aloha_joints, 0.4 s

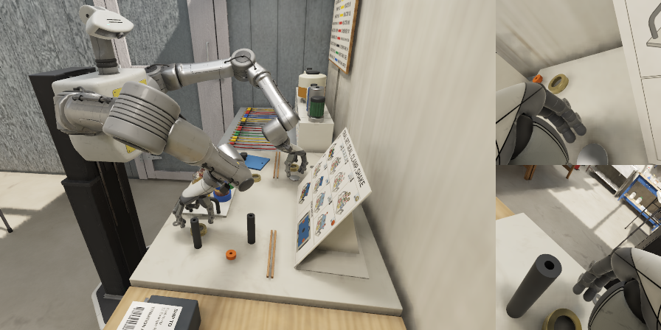R joints 91 58 -118 109 -60 72 40, 387 -233 44, 0 0 -100, -99 -17 0, 70, tips 12 8 134, 25 93 135, 7 94 135, -11 44 71. L joints 97 34 -113 78 -110 66 -66, 703 139 35, 0 0 -100, -76 -64 0, 48, tips 13 -18 134, 25 -83 135, 7 -83 135, -11 -43 71. Torso joints 701. Base. Camera 650 -870 583, -13 88 -46, 99 13 -2
[1.688, 0.593, -1.964, 1.363, -1.914, 1.160, -1.152, 0.47, 0.013, -0.018, 0.134, 0.025, -0.083, 0.135, 0.007, -0.083, 0.135, -0.011, -0.043, 0.071, 1.591, 1.006, -2.067, 1.911, -1.049, 1.265, 0.706, 0.67, 0.012, 0.008, 0.134, 0.025, 0.093, 0.135, 0.007, 0.094, 0.135, -0.011, 0.044, 0.071, 0.701, 0.000, 0.000, 0.000]

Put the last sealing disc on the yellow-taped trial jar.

[1.670, 0.577, -1.969, 1.357, -1.931, 1.153, -1.131, 0.32, 0.014, -0.026, 0.133, 0.025, -0.079, 0.135, 0.007, -0.079, 0.135, -0.011, -0.043, 0.071, 1.591, 1.005, -2.067, 1.911, -1.049, 1.265, 0.706, 0.67, 0.012, 0.007, 0.134, 0.025, 0.093, 0.135, 0.007, 0.094, 0.135, -0.011, 0.044, 0.071, 0.701, 0.000, 0.000, 0.000]
